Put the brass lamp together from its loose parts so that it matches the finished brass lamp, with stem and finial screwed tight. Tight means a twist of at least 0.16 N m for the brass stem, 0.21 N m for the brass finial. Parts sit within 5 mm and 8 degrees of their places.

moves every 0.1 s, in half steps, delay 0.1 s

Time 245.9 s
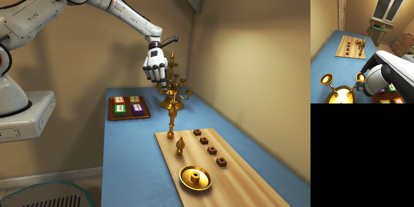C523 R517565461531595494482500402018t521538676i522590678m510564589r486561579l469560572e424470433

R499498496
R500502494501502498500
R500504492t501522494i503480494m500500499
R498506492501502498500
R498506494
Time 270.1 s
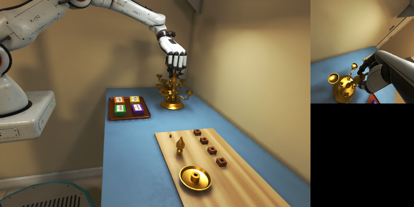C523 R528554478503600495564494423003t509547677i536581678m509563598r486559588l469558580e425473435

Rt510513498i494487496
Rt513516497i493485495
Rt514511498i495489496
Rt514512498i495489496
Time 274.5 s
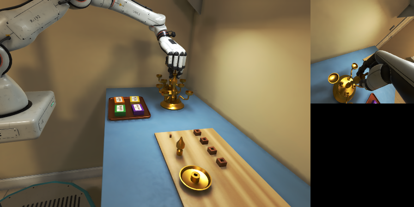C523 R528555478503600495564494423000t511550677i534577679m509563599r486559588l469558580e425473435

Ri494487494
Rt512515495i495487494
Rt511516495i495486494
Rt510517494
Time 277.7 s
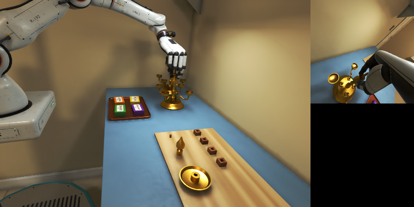C523 R528555478503600495564494423008t518544676i528584678m509563599r486559588l469558580e425473435

Rt496509499i504492499
Rt506511498i497489497
Rt512515497i493485495
Rt514512499i494488497
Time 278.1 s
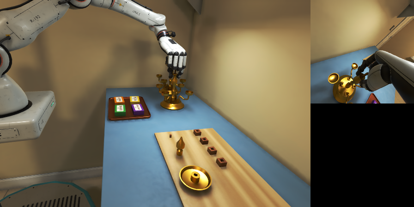C523 R528555478503600496564494423000t508551677i537576677m509563599r486559588l469558580e425473435

hold
Rt513512497i494488495
Rt513514496
Rt514515495i494487493
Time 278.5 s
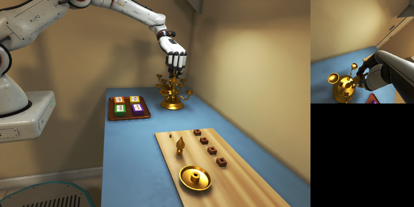C523 R528554478503600495564494423000t511549678i534577679m509563599r486559588l469558580e425473435

Rt513516495i495486494
Rt512517495i495486494
Rt511517495
Rt509518494
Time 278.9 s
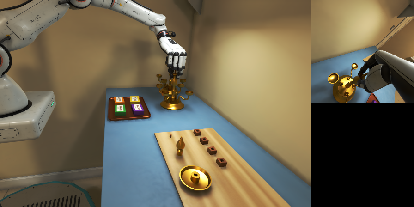C523 R528555478503600495564494423002t519548677i527580678m509563598r486559588l469558580e425473435

Rt503500499i498500499
Rt502497499i498502499
Rt502496500i498504500
Rt498497500i501503500
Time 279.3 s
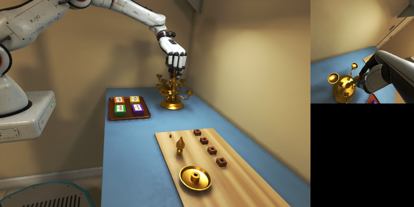C523 R528555478503600495564494423005t523546676i523583678m509563598r486559588l469558580e425473435

Rt492500500i508500500
Rt486504500i512496500
Rt486507500i512493500
Rt493508500i507493500
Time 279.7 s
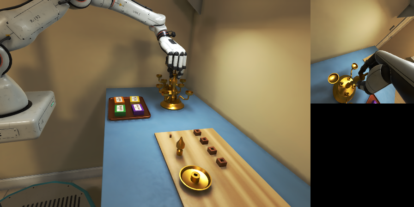C523 R528555478503600495564494423007t515545677i531583678m509563599r486559588l469558580e425473435

Rt502510499i500491498
Rt510514498i495487496
Rt512516497i493485495
Rt514512498i494489496
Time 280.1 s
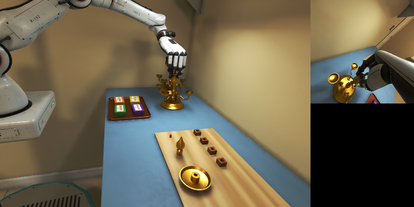C523 R528555478503600496564495423000t509551677i536576678m509563599r486559588l469558580e425473435

hold
Rt514513497i495488495
Rt513514496i495487494
Rt513515495i495486494
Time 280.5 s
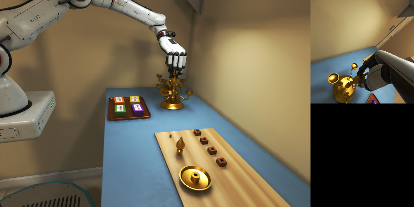C523 R528555478503600495564495423001t514549678i532578679m509563599r486559588l469558580e425473435

Rt512516494i495485493
Rt511517494i496485494
Ri497484494
Rt508518494
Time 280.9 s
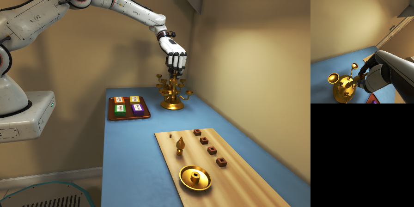C523 R528555478503600495564494423002t520548677i526580678m509563598r486559588l469558580e425473435

Rt502499500i499501500
Rt501496500i500504500
Rt499496500
Rt494498499i505502499
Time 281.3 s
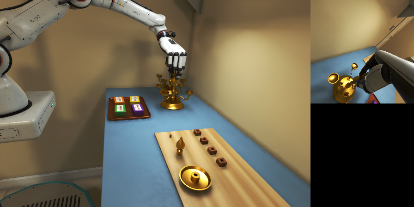C523 R528555478503600495564494423007t524545677i523584678m509563598r486559588l469558580e425473435

Rt488502500i511498500
Rt485506500i513494500
Rt489508500i509493500
Rt498509499i502492498
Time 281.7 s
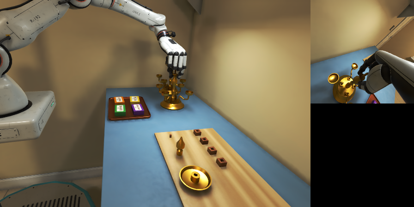C523 R528555478503600495564494423005t511546677i534582678m509563599r486559588l469558580e425473435

Rt507512499i496488497
Rt512516497i493485495
Rt514512498i494488496
Rt514512498i495489496
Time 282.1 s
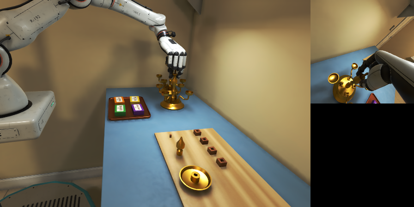C523 R528555478503600496564495423000t508551677i536576678m509563599r486559588l469558580e425473435

Rt514513497i495488495
Rt514514496i495487494
Ri495487494
Rt513516495i495486494
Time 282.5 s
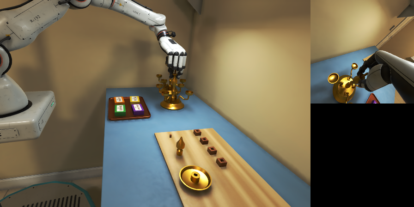C523 R528555478503600495564495423001t513549677i532578678m509563599r486559588l469558580e425473435

Rt512517494i496485494
Rt511517494i497484494
hold
Rt503500500i498501500
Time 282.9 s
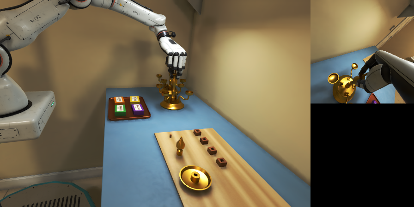C523 R528555478503600495564494423003t521548677i525580678m509563598r486559588l469558580e425473435

Rt501497500i499503500
Rt501496500i499504500
Rt497498499i503502499
Rt491500500i509500500
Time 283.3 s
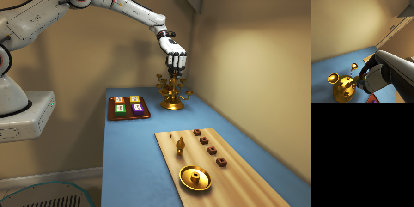C523 R528555478503600495564494423008t523545677i522584678m509563599r486559588l469558580e425473435

Rt486505500i513496500
Rt487507500i512493500
Rt494508499i505492499
Rt504511499i498489498
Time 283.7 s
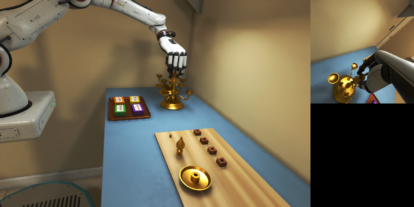C523 R528555478503600495564494423001t508549677i538579678m509563599r486559588l469558580e425473435

Rt510515498i493486496
Rt512516497i493485495
Rt514512498i495489496
Ri495488495
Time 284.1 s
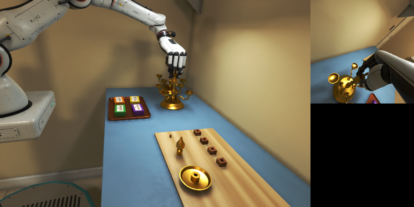C523 R528555478503600496564495423000t509550677i535576679m509563599r486559588l469558580e425473435

Rt514513496i495488494
Ri494487494
Rt513515495
Rt512516495i495486494
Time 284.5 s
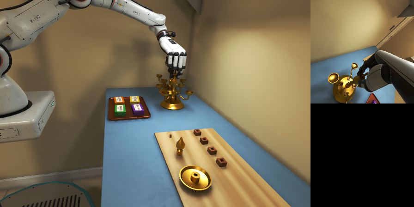C523 R528555478503600495564495423002t516548677i530579678m509563598r486559588l469558580e425473435

Ri496485494
Rt510518494
hold
Rt501498500i499502500
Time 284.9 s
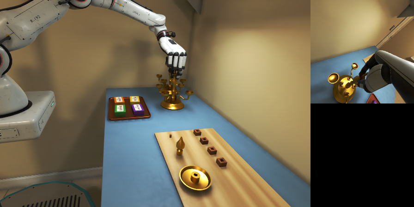C523 R528555478503600495564494423002t522548677i523581678m509563598r486559588l469558580e425473435

Rt500495500i499504500
Rt499496500i501504500
Rt493499499i506501499
Rt487503500i511497500
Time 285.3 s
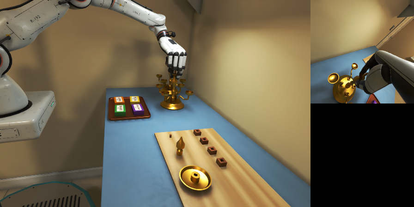C523 R528555478503600495564494423009t523544677i523584678m509563599r486559588l469558580e425473435

Rt486507500i513494500
Rt491508500i509493500
Rt500510499i501491498
Rt509513498i495487496
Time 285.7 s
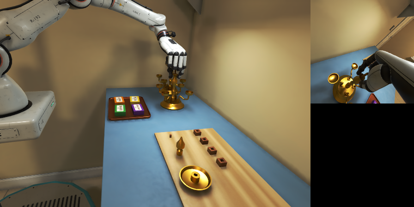C523 R528555478503600496564494423001t507549677i538579678m509563599r486559588l469558580e425473435

Rt512516497i493485495
Rt514512498i494489496
Rt514512498
Rt514513497i495488495
